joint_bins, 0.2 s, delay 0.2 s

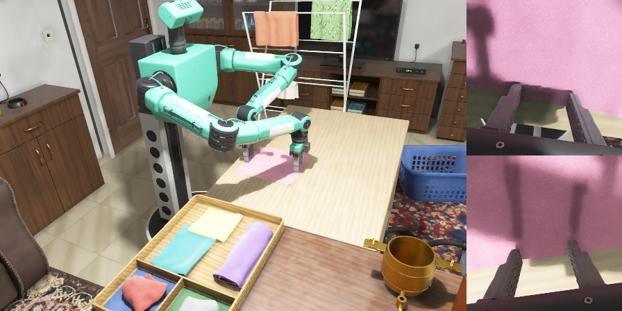R joints 79 15 -94 79 -100 81 65, 629 -9 803, 0 -1 -100, -2 100 -1, 54. L joints 88 14 -111 117 77 -72 106, 391 -15 802, 0 0 -100, 1 -100 0, 54. Torso joints 594. Base. Camera 1078 -1316 1668, -44 74 -51, 88 48 -7

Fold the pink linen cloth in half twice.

127 128 127 127 127 127 128 125 127 127 127 128 125 128 129 125 128 128 128 128
